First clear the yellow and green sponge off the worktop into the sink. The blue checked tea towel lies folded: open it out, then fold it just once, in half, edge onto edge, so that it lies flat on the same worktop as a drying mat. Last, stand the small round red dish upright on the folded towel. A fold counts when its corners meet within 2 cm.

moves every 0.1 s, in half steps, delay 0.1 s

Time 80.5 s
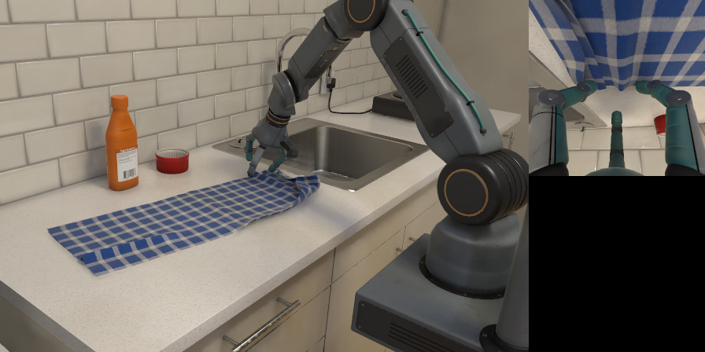C521 R505614573473591531405479478066t500456646i537521646m468518647e559506506

R465484475t500507501
R471488479
hold
hold
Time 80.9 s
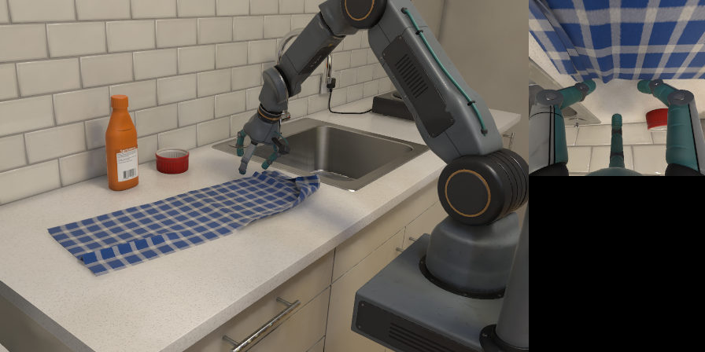C521 R500611570473591531405479478067t500458647i536521646m465520647e557505503

hold
R502502499
R504516505
R505530509
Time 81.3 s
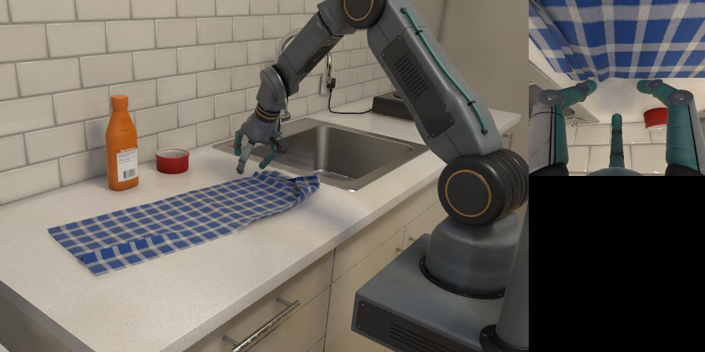C521 R499611569473591531405479478066t500459647i536521646m465520647e556505503

R505536511
R504532505
R502520501
hold
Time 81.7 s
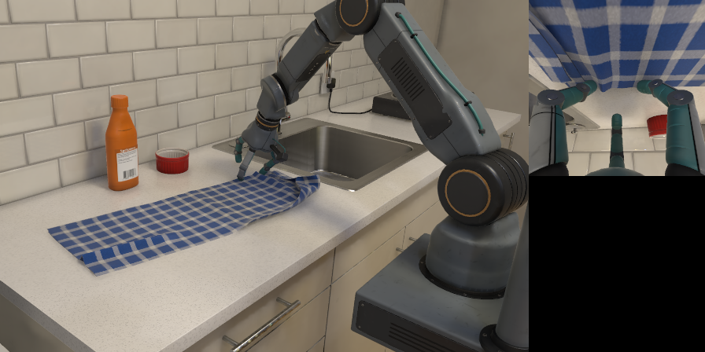C521 R499616571473591531405479478065t500459646i535521646m465520647e555508506

R502508499
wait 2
R501508498t500502500i497497500m504498499
R501510498t500508499i490493498m511494498
R503510497t500513497i484489496m517490495
Rt500513497i484489495m516490495
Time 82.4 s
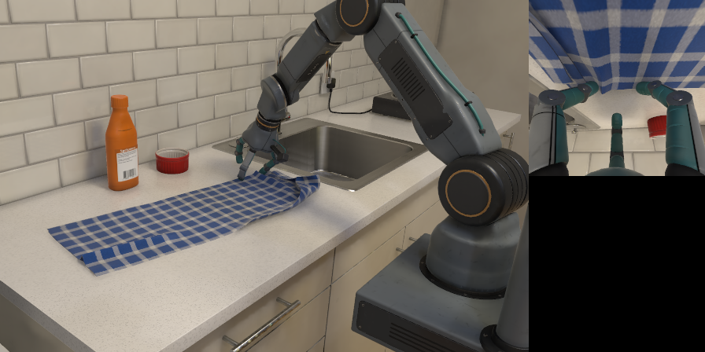C521 R500617571473591531405480478052t500466645i529518645m471517645e555508506

R503506497t500510498i488492496m513493496
Rt500506500i494496499m506497499
R503500497t500491504i511506505m489506505
R503500497t500489505i510506505m489506505
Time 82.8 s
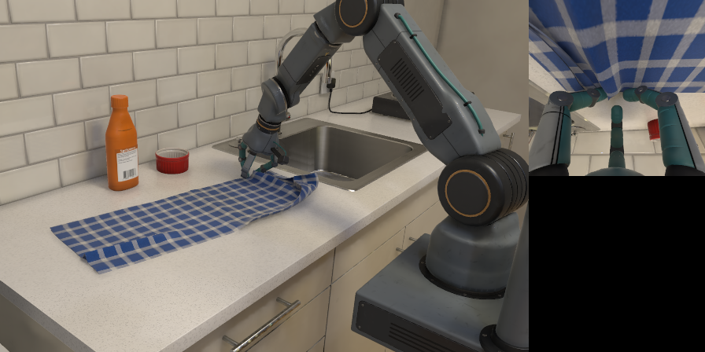C521 R500618570473591531405479478022t500478643i516509642m485509641e555508506

Rt500488505m491505504
R503506497t500493503i503501502m498501501
R503506497t500501500i495497499m506496498
Rt500507498i489493496m513492495
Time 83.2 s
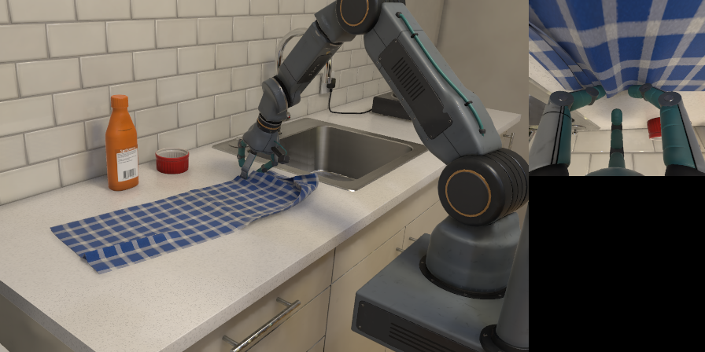C521 R500617570473591531405479478038t500474645i523514646m475514646e555508506

R503506495t500510496i485491493m517491493
R503502495t500509497m513493495
R503498495t500506498i492495497m508496497
R503494497t500505499m504497499
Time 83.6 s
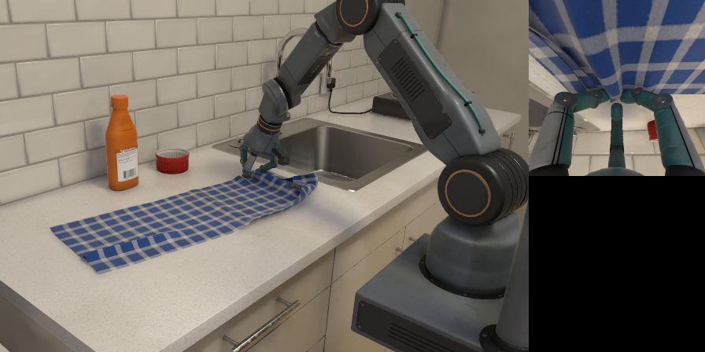C521 R500618569473591531405479478008t500484642i509506639m491505640e555508506

Rt500504500i497498500m503498500
R504494499t500503500i497498500m503498500
hold
Rt500501501i500500501m500500501
